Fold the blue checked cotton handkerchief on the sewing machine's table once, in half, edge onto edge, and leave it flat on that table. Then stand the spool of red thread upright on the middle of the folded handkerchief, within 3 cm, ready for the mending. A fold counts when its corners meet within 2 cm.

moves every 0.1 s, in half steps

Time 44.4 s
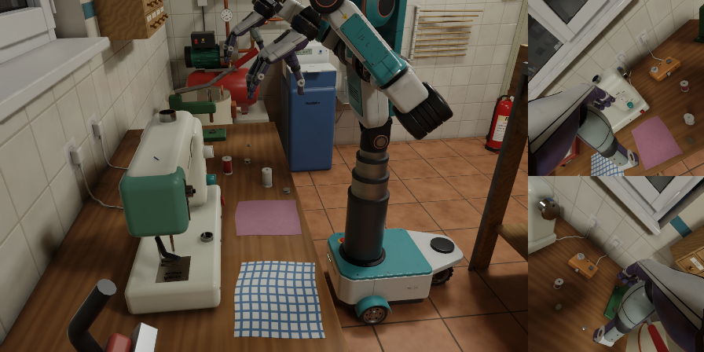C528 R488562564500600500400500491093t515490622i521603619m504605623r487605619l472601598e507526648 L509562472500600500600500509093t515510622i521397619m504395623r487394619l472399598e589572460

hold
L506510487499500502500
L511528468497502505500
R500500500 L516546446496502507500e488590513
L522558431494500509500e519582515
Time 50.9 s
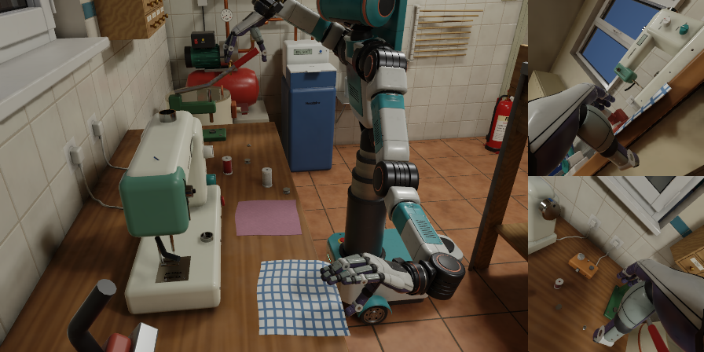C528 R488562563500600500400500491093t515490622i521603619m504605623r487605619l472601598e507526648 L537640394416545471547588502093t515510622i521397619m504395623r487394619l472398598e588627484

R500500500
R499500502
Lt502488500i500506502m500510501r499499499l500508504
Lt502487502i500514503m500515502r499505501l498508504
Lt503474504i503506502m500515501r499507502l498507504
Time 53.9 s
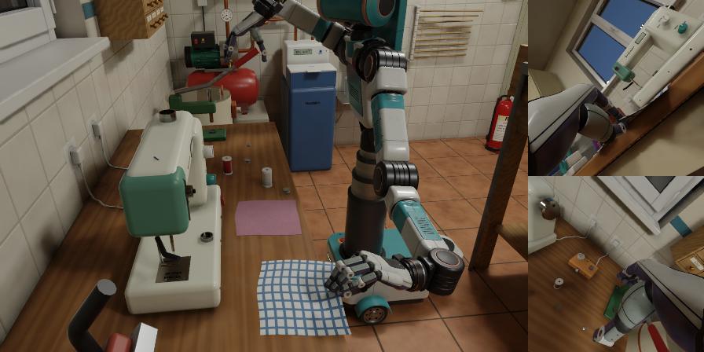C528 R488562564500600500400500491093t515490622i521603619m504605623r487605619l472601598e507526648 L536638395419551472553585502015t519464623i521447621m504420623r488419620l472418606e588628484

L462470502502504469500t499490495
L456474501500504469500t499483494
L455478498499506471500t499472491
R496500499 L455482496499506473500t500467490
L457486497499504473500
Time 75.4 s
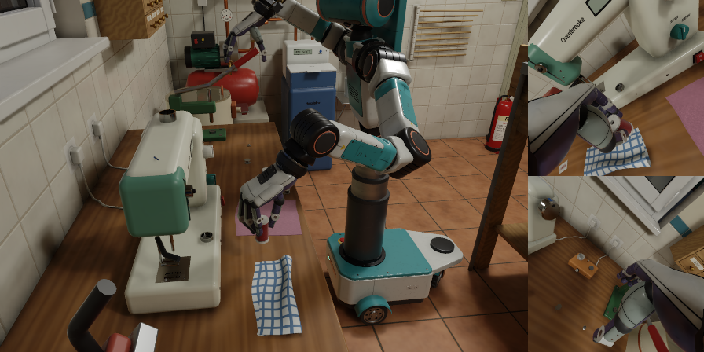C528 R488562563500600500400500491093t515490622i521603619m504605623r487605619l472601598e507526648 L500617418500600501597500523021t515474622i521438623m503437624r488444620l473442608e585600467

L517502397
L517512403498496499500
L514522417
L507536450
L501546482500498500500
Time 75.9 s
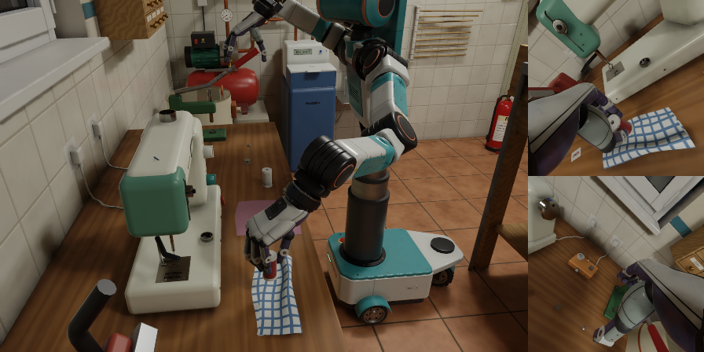C528 R488562564500600500400500491093t515490622i521603619m504605623r487605619l472601598e507526648 L503623398500600501597500526021t515474622i521438623m503437624r488444620l473442608e574590465

L501532496t500486496i499507499
Lt500488497i499505499
hold
Lm501507498
hold
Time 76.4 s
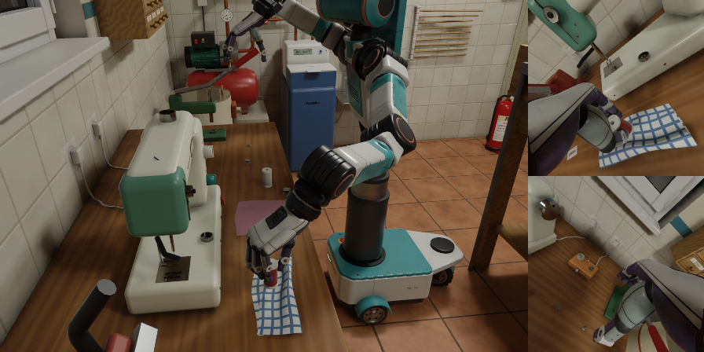C528 R488562563500600500400500491093t515490622i521603619m504605623r487605619l472601598e507526648 L503626397500600500596500526022t515474623i521438623m504437624r488444620l473442608e574591465

hold
hold
L499498504
hold
L499498502
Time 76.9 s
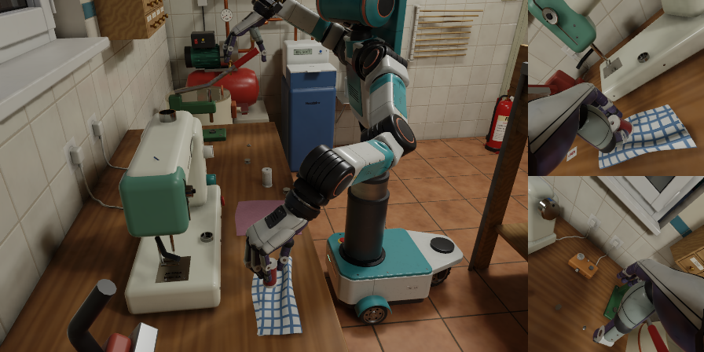C528 R488562564500600500400500491093t515490622i521603619m504605623r487605619l472601598e507526648 L503626398500600500597500526022t515474623i521438623m504437624r488444620l473442608e574591465

hold
hold
L500510500494500500500
R499500502 L498522501491500502500
L499524504494500500500
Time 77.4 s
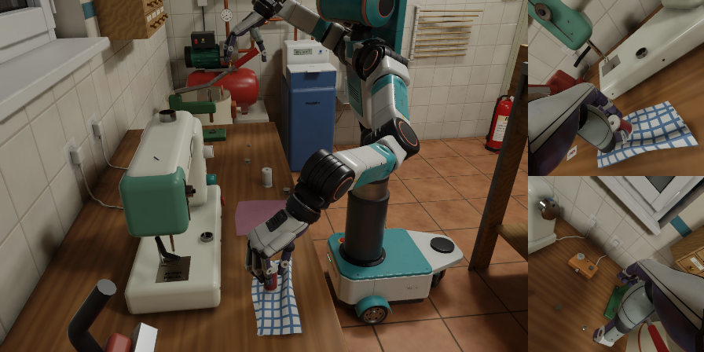C528 R488562564500600500400500491093t515490622i521603619m504605623r487605619l472601598e507526648 L503629397500600497596501526022t515474623i521438623m504437624r488444620l473442608e576594465

L499518502
L500514500
L500510500
L502504501
L504500499
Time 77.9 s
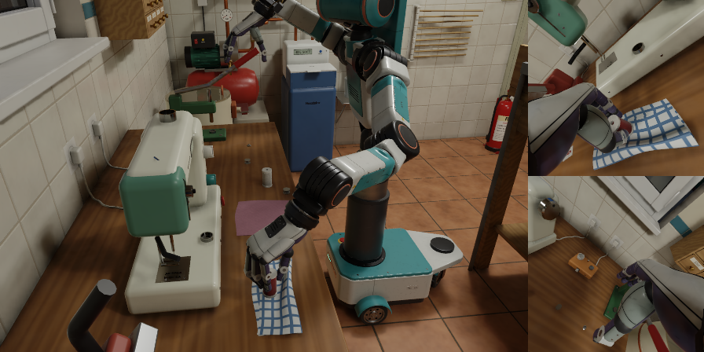C528 R488562563500600500400500491093t515490622i521603619m504605623r487605619l472601598e507526648 L503632398500600496596501526022t515474623i521438623m504437624r488444620l473442608e577595466

hold
hold
hold
R499498502
hold
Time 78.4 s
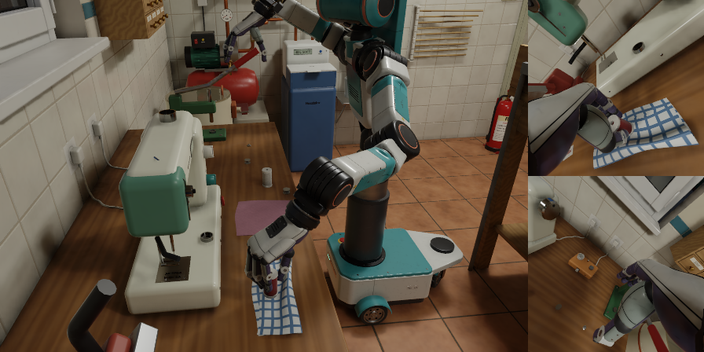C528 R488562564500600500400500491093t515490622i521603619m504605623r487605619l472601598e507526648 L503632397500600496596501526022t515474623i521438623m504437624r488444620l473442608e577595466

hold
hold
L502498501
hold
L502500499
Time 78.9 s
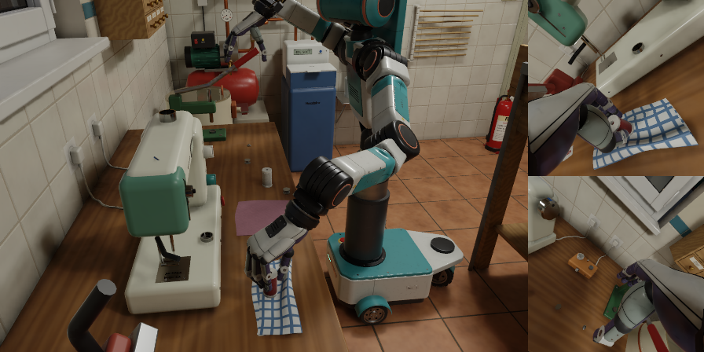C528 R488562564500600500400500491093t515490622i521603619m504605623r487605619l472601598e507526648 L503632398500600496597501526022t515474623i521438623m504437624r488444620l473442608e577595466

R501500498 Lt499493498i500502499m500504498
Lt499500500i500499500m500499500
Lt500501500r500499500l500499500
hold
Lt501501500i500499500m500499500r500498500l500498500
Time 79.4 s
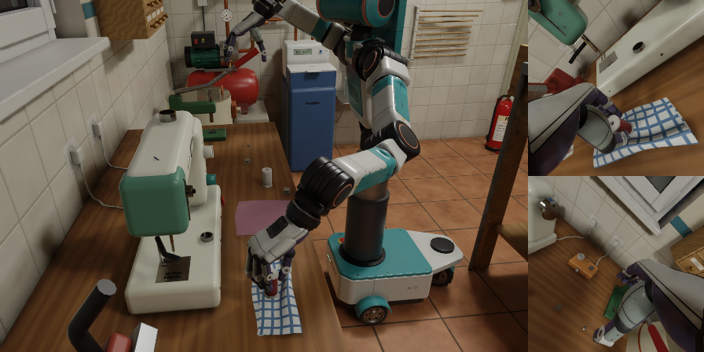C528 R488562563500600500400500491093t515490622i521603619m504605623r487605619l472601598e507526648 L504632397500600496596501526025t515476623i521437623m504436624r488443620l473441608e577595466

Lr500498500l500498500
Lt500505499i500495500m500495499r500495500l500495500
Lt500506499i500491500m500491499r500493499l499488500
Lt500507499i500489500m500489499r500483500l500487500
Lt500507500i500489500m500489499r500486500l500486499
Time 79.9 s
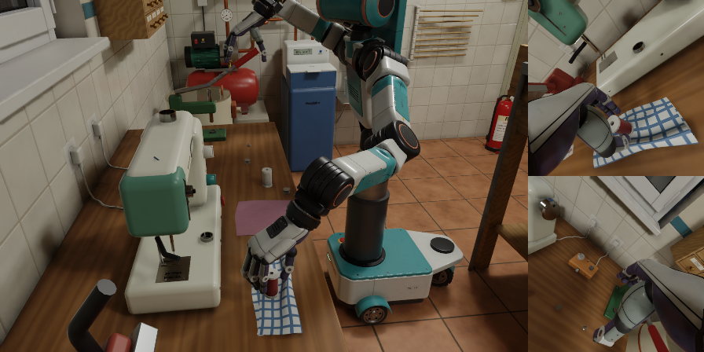C528 R488562563500600500400500491093t515490622i521603619m504605623r487605619l472601598e507526648 L504632397500600496596501527040t515482622i521428623m504426623r487433619l472430608e577595466

Li500492500m500493500r500489500l500488498
Lt500501500r500493500
L499488502r500495500
L499468502
R501498502 L502444499
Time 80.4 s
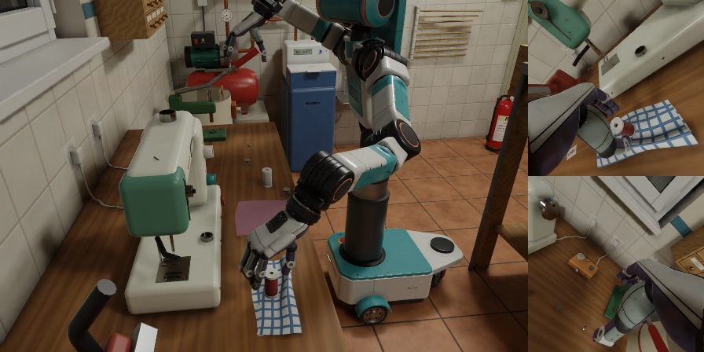C528 R488562563500600500400500491093t515490622i521603619m504605623r487605619l472601598e507526648 L504627397500600496596501527050t515485622i521420623m504420623r487420620l472418606e577594465

L507426496
R500500500 L518424488
R500500500 L533430476
L548442467
R499498502 L553454464
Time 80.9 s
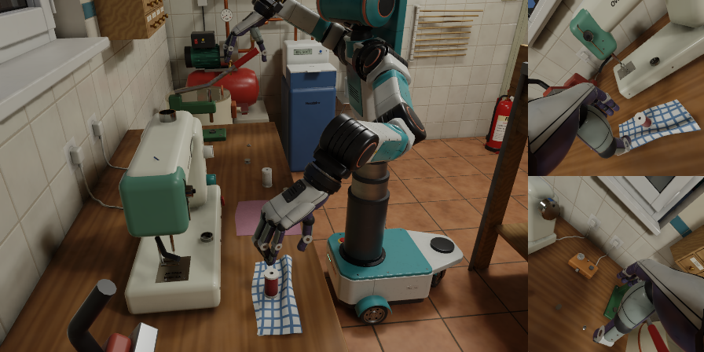C528 R488562564500600500400500491093t515490622i521603619m504605623r487605619l472601598e507526648 L512609391500600496596501526050t515485622i521420623m504420623r487420620l472418606e578584463

L550462466
L541472471
R502500499 L529482483
L514492493
hold
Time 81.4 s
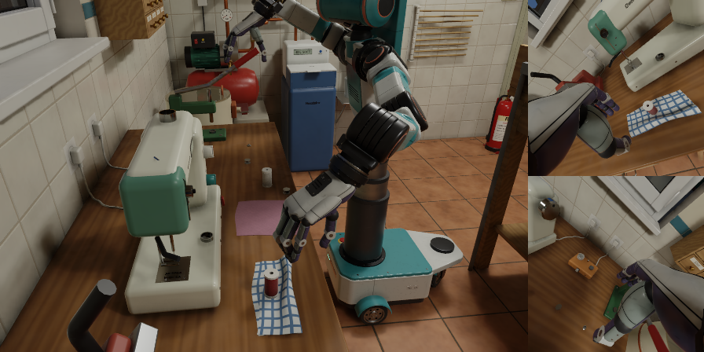C528 R488562564500600500400500491093t515490622i521603619m504605623r487605619l472601598e507526648 L520604386500600496596501526050t515485622i521420623m504420623r487420620l472418606e578577462

hold
hold
L500498500
hold
hold
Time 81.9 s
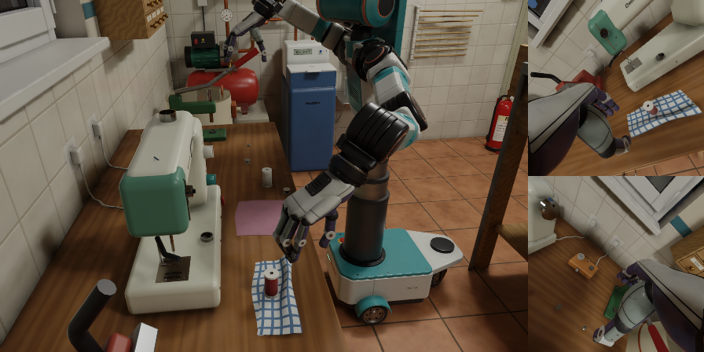C528 R488562563500600500400500491093t515490622i521603619m504605623r487605619l472601598e507526648 L519604386500600496596501526050t515485622i521420623m504420623r487420620l472418606e578577462

hold
hold
L502498501
hold
L502500499
